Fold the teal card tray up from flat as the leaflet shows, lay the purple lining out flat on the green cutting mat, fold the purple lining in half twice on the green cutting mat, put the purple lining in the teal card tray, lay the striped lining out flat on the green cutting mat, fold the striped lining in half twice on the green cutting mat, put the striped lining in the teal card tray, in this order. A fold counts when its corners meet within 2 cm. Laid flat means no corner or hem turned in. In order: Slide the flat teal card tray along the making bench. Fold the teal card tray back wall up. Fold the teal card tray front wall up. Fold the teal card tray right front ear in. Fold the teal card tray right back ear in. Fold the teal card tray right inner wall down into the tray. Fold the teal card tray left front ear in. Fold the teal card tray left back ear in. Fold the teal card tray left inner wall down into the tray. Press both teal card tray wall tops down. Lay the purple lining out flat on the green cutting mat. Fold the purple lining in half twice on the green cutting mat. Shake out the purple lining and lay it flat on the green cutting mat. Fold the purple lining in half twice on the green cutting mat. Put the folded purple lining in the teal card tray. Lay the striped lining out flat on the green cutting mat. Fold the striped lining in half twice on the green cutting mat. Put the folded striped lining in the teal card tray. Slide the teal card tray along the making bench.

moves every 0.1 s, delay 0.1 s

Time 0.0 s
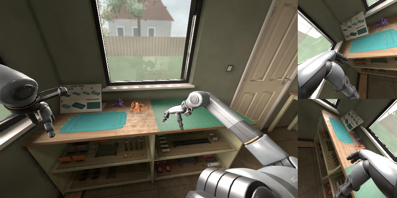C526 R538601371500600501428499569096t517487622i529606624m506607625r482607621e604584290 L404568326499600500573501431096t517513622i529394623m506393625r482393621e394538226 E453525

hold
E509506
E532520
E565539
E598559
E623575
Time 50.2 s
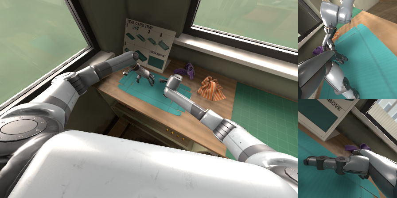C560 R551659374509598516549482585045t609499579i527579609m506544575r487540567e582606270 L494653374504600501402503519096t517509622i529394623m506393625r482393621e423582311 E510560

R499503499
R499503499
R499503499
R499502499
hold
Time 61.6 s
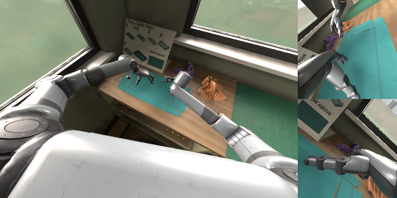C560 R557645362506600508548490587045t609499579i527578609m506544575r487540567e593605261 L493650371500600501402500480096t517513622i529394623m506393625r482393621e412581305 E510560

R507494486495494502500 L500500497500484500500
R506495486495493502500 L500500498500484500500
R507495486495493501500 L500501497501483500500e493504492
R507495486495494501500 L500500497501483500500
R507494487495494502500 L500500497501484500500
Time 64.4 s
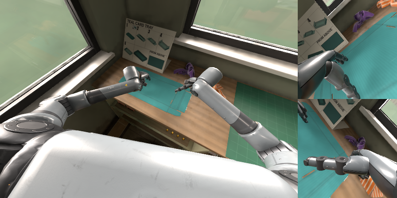C560 R567637340498599483517517597052t597495593i527584618m506544575r487540567e610597247 L492650367498600503451502413096t517513622i529394623m506393625r482393621e409595292 E510560

Rt432494520i501512502
Ri500505499
hold
Rt496500500
hold
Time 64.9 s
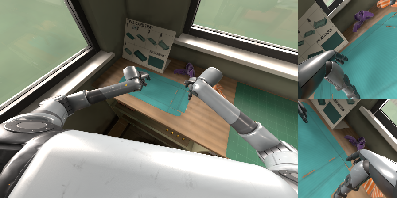C560 R567637340498599483517517597070t519487622i529602625m506544575r487540567e610597247 L492650367498600503451502413096t517513622i529394623m506393625r482393621e409595292 E510560

hold
L500500501
L500500503 B498500500
L501500505 B495500500
L502499506 B492500500
L502499508 B491500500
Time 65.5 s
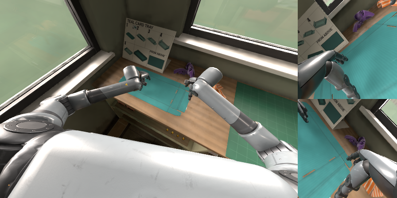C560 R567637340498599483517517597070t517487622i529604624m506544575r487540567e610597247 L492650369498600503451502413096t517513622i529394623m506393625r482393621e410595292 E510560

L501500510 B489500500
L502500513 B487500500
L502500514 B486500500
L502499514 B485500500
L503499514 B484500500
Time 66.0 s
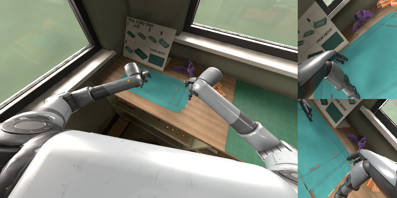C560 R567637340498599483517517597070t517487622i529604624m506544575r487540567e610597247 L493650375498600502451501413096t517513622i529394623m506393625r482393621e413594296 E510560

L503500514 B484500500
L503500514 B485500500
L502500514 B486500500
L502500513 B488500500
L502500511 B489500500
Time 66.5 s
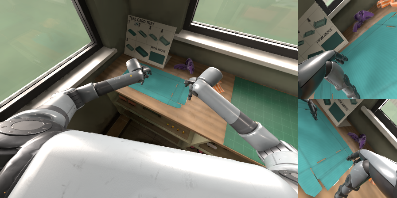C560 R567637340498599483517517597070t517487622i529604624m506544575r487540567e610597248 L495650383498600503451502413096t517513622i529394623m506393625r482393621e418593300 E510560

L501500509 B491500500
L501500506 B493500500
L501500504 B496500500
hold
L499500501 B499500499
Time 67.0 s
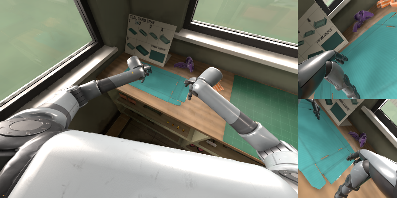C560 R567637340498599484517517597070t517487622i529604624m506544575r487540567e610597248 L496650387498600503451502413096t517513622i529394623m506393625r482393621e421593302 E510560

R501500500 L498500502 B498500497
R503500498500501500500 L497499502500499500500 B498500494
R504499496 L496499502 B497500491
R505499497500501500500 L495500504 B496500489
R505500498500501500500 L493500505500499500500 B495500487
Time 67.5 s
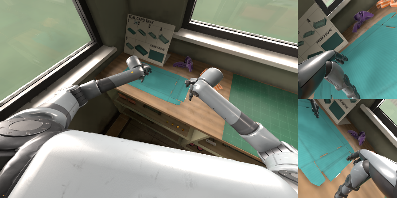C560 R568637340498599483517517597070t517487622i529604624m506544575r487540567e611597247 L494650388498600503452502413096t517513622i529394623m506393625r482393621e421592302 E510560

R504500498500501500500 L490499505500498500500 B494500486
R503500497500501500500 L487500505500497500500 B493500484
R503500497 L485500506500497500500 B493500482
R504500497500501500500 L483500506500497501500e493495500 B493500480
R504500498 L481500506500497501500 B492500479
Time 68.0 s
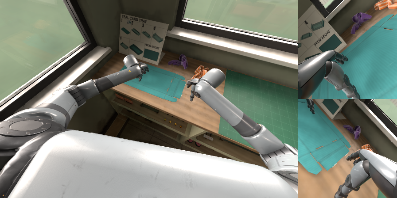C560 R570637338497599483519517597070t517487622i529604624m506544575r487540567e611597245 L489650391499600503455502411096t517513622i529394623m506393625r482393621e419592302 E510560

R503500499500501500500 L480500507500496500500 B491500478
R502499498 L477499507501495500500 B491500477
R502499498 L476499505500496500500 B490500477
L475500505500496500500 B490500477
L474500506500495500500 B490500476
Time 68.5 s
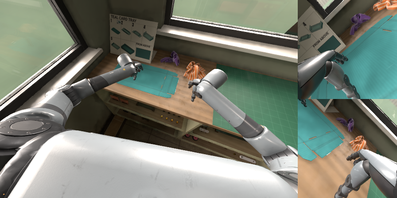C560 R571637337497599483520517596070t517487622i529604624m506544575r487540567e612596242 L476650395498600502462501407096t517513622i529394623m506393625r482393621e414589300 E510560

R500500499 L474500505500495500500 B491500476
L474500504500496500500 B491500476
R500500500 L474500503500496500500 B491500478
R499500501 L473500503500495500500 B491500478
R498500501 L474500502500495500500 B492500480
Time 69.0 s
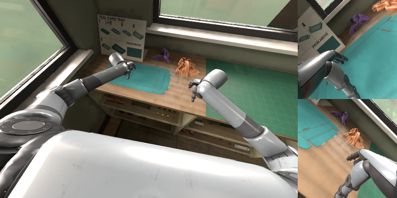C560 R571637337497599483520517596070t517487622i529604624m506544575r487540567e612596242 L461650397498600502470501405096t517513622i529394623m506393625r482393621e408588297 E510560

R498500501 L475500502500496500500 B492500481
R498500502 L477500501500496500500e490494495 B493500483
R497500502 L478500499500496500500 B494500484
R497500502500499500500 L480500499500497500500 B494500486
R497500502 L482500499500497500500 B495500488
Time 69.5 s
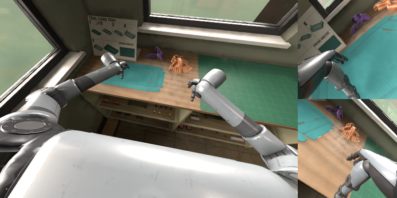C560 R570637338497599484520517596070t517487622i529604624m506544575r487540567e611597244 L450650397498600502477502403096t517513622i529394623m506393625r482393621e404586295 E510560

R496500502500499500500 L484499499500497500500 B496500490
R496500502 L486500499500497500500 B497500493
R495500503500499500500 L488501498 B498500496
R495500503500498500500 L490500498500499500500 B499500498
R495500503 L492500498500499500500
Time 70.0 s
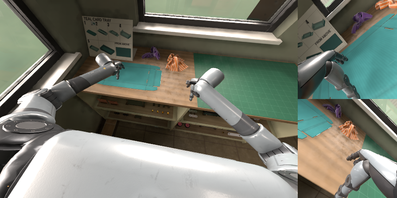C560 R568637339497599483519517597070t517487622i529604624m506544575r487540567e611597246 L441650397498600502482502402096t517513622i529394623m506393625r482393621e400585292 E510560

R496500502 L494500498
R497499501 L496500498500499501500
hold
R500500500
hold
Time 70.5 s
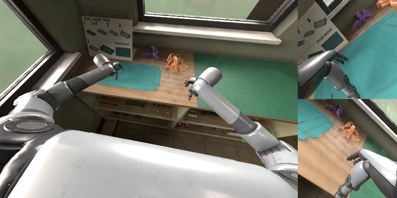C560 R567637340498599483517517597070t517487622i529604624m506544575r487540567e610597247 L439650396497600502484502401096t517513622i529394623m506393625r482393621e399585291 E510560

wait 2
L500501501
L501502502501500498500
L502503503502500497500
L501504502
L500504501
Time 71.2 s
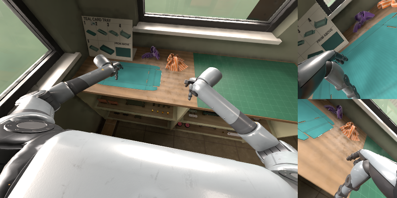C560 R567637340498599483517517597070t517487622i529604624m506544575r487540567e610597247 L439651397499600504484504401096t517513622i529394623m506393625r482393621e399585291 E510560

L500504500
L500503500
L500503500
L500503500
L500503499
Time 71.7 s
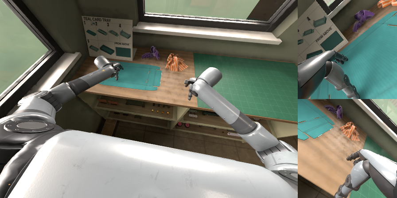C560 R567637340498599483517517597070t517487622i529604624m506544575r487540567e610597247 L439653397499600504484504401096t517513621i529394623m506393625r482393621e400587291 E510560

L500503499
L500504500
L500500500t500499500
hold
hold
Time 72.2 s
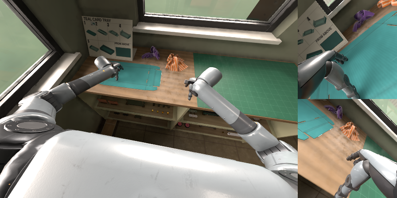C560 R567637340498599483517517597070t517487622i529604624m506544575r487540567e610597247 L439653397499600504484504401096t517513621i529394623m506393624r482393621e400587291 E510560

hold
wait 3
L501502500500501500500t499502499
L501504500499501500500t499504498
L500505500t499505497
Lt499503499
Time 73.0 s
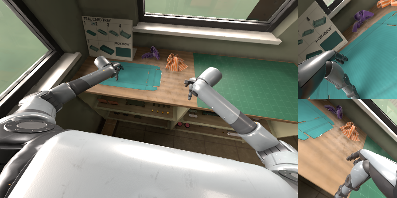C560 R567637340498599483517517597070t517487622i529604624m506544575r487540567e610597248 L439653397499600504483504402096t516515620i529394623m506393624r482393621e401587291 E510560

L500506500t500498502
Lm500500501
L500506497t501497502
L501506495t501496502
L502506492t501496502
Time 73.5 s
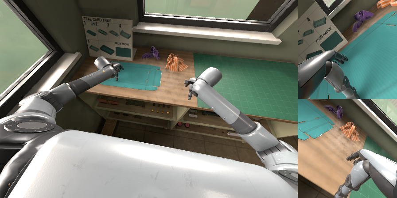C560 R567637340498599484517517597070t517487622i529604624m506544575r487540567e610597248 L439653397499600505483505402096t516515621i529394623m506392624r482393621e400587291 E510560

L503507489t501496501
L503507486t502498501m500503501
L503507484m500504501
L503507484t503499501
L503507484t503500500m500505501
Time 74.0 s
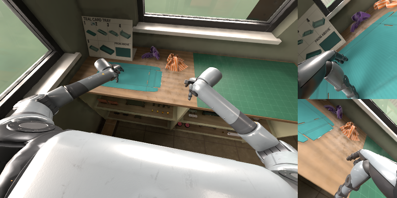C560 R567637340497599483517517597070t517487622i529604624m506544575r487540567e610597248 L441653391499600504483504402096t516511622i529394623m506390624r482393621e397587287 E510560

L503507484m500506501
L503507484
L503507483t502501500m500506501
L502507483m500506501
L502507485m500506501
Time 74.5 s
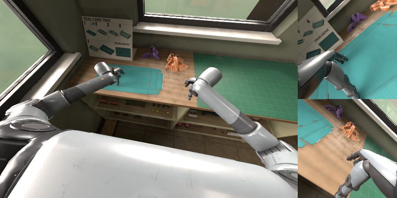C560 R567637340497599483517517597070t517487622i529604624m506544575r487540567e610597248 L442653384499600504483504402096t517512622i529394623m506391624r482393621e395588283 E510560

L502507487t501501499m500506501
L502507489
L501507492
L500507495m500506502
hold
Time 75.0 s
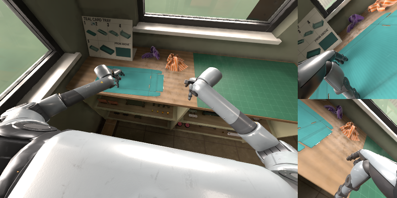C560 R567637340498599483517517597070t517487622i529604624m506544575r487540567e610597248 L443653380499600504483504402096t518512621i529394623m506393624r482393621e393588279 E510560

hold
Lt500501500
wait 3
Lt500500501
hold
Lt500499500
hold
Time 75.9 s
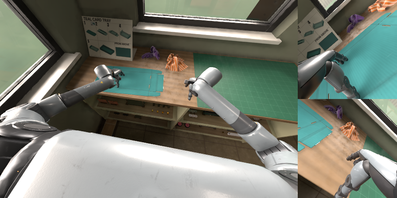C560 R567637340498599483517517597070t517487622i529604624m506544575r487540567e610597248 L444653380499600505483504402096t517512622i529394623m506393625r482393621e393588279 E510560

L501508495
L503507494t500501500
L507507491
L510507489499501500500t501503499
L512507487
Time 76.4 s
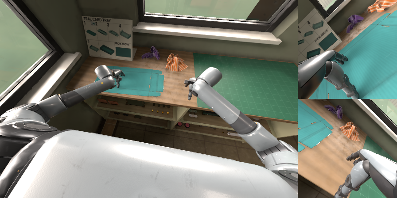C560 R567637340498599483517517597070t517487622i529604624m506544575r487540567e610597248 L445653378499600505483504402096t517511622i529394623m506394625r482393621e393588278 E510560

L514507486498501499500m500503500
L515507485
L516507484498501500500m500502500
L516507484t501503499m500501501
L515507485t501504499
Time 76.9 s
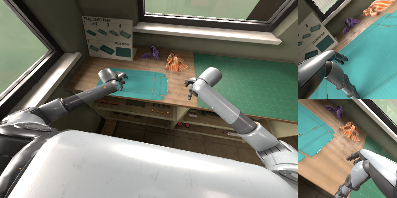C560 R567637340498599483517517597070t517487622i529604624m506544575r487540567e610597248 L452653372500600505482505402096t516513621i529394623m506395624r482393621e393591276 E510560

L516507485498501499500t501505498m500500501
L516507485t501506498
L516507485498501500500t501506497
L515506485t500505498m500502501
L516506485
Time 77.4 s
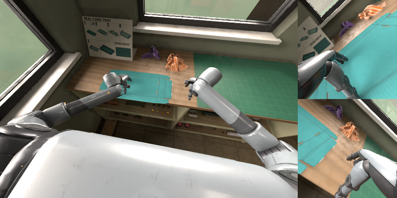C560 R567637340498599483517517597070t517487622i529604624m506544575r487540567e610597248 L461654364500600505481505402096t517519619i529394623m506391624r482393621e395595273 E510560

L515506485t500502499m500504501
L516506485497502500500
L515506485m500505501
L516506485t500500499m500506502
L516506485t499500500m500507502
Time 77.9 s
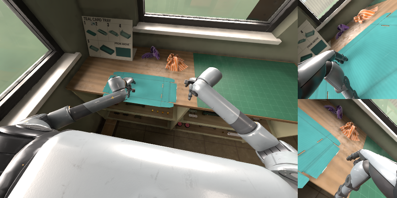C560 R567637340498599483517517597070t517487622i529604624m506544575r487540567e610597248 L468654358500600505480505402096t517521618i529394623m506390624r482393621e396597272 E510560

L516506485m500508502
L515506485497501500500
L515506485497502500500t500499501m500509502
L515507485t500497501m500509502
L515507485t500496502m500510502
